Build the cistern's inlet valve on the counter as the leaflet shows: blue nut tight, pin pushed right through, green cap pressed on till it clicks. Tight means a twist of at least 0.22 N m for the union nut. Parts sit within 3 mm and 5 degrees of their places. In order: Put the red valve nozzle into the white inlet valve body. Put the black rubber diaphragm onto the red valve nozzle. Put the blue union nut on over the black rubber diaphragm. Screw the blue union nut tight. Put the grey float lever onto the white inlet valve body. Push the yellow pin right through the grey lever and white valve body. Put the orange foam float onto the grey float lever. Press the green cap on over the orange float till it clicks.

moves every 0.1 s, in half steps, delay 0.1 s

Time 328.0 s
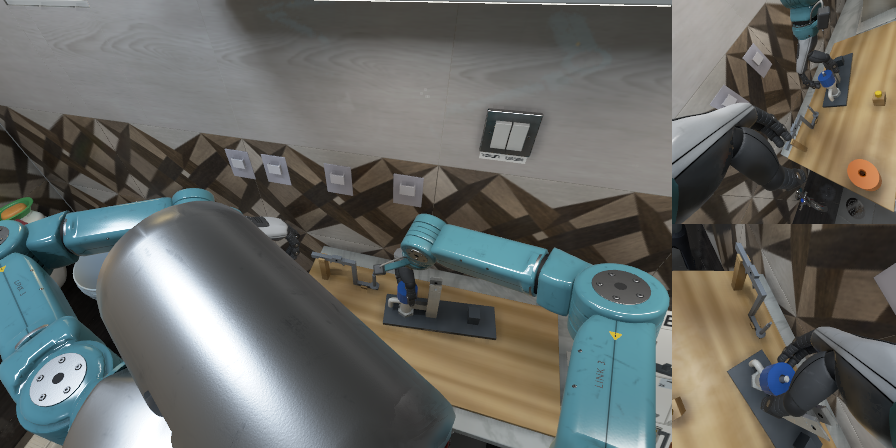C547 R523685368503596471491530595053t515512624i524581625m506581625e576613311 L457656372500600500420500441046t515484625i524422626m507423625e366605340

R500500500500504500500t500502500i500499500m500498500
R500502500500506500500t501507499i500497500m500498500
R500500500500510500500t501514498i499494500m500495499
R500500500500520500500t502524495i499488499m500490498
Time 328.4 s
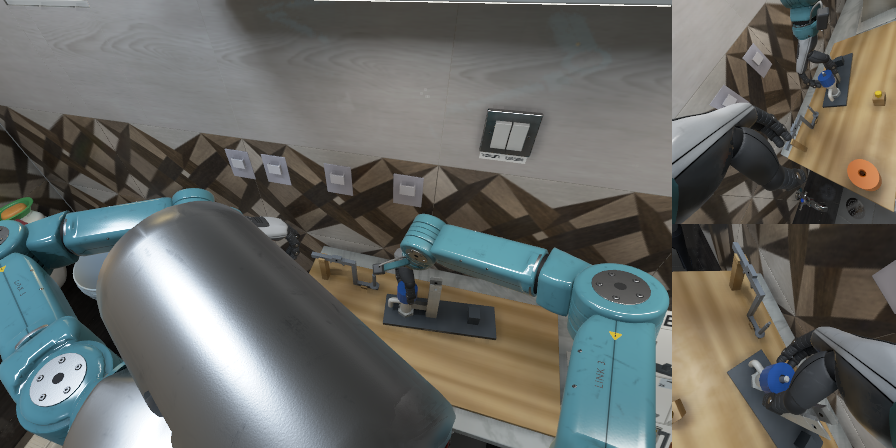C547 R523685368502596470494530595043t515518624i524576625m506577625e576614311 L457656372500600500420500441046t515484625i524422626m507423625e366605340

R502500501500528500500i499489498m500490497
R502500501500532500500t503524494i499488497m500488497
R503500500500534500500
R503500500500534500500
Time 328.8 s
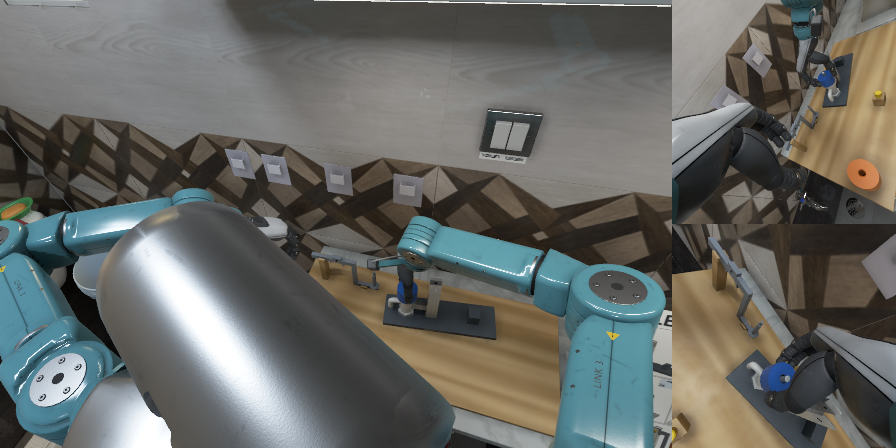C547 R523685368496596471514529595039t514520624i524574625m506575625e575614311 L457656372500600500420500441046t515484625i524422626m507423625e366605340

R503500500500534500500i498489498
R503500500500534500500e488498508
R503500500497534500500
R503500500497534500500
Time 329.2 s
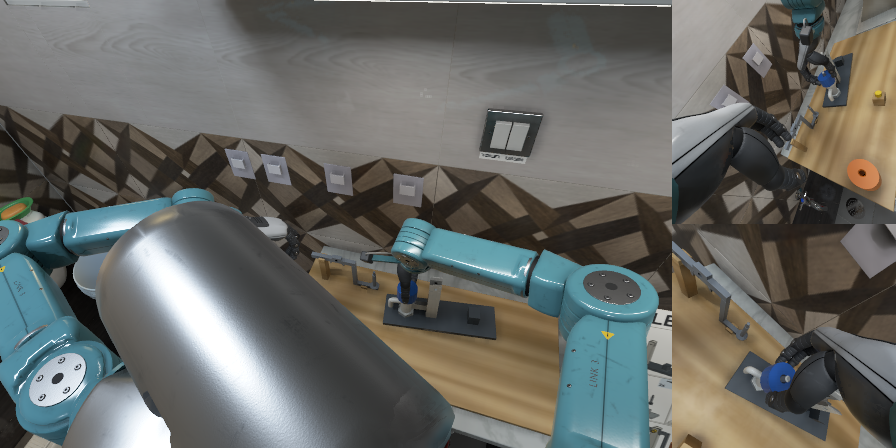C547 R523685368488596474537529589038t512520624i525573625m507575625e574614312 L457656372500600500420500441046t515484625i524422626m507423625e366605340

R504500498498534499500t508524494
R504500498498526499500
R503500500498518499500
R503500500497514500500t511524494m499488497
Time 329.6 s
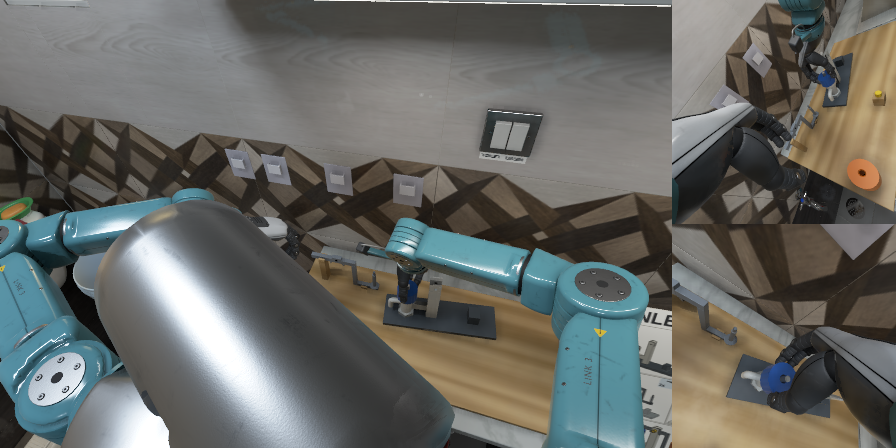C547 R523685368484596476554529579038t510521624i525573625m507575625e572615313 L457656372500600500420500441046t515484625i524422626m507423625e366605340

R500500500500500500500
hold
hold
Rt511524494i497489498
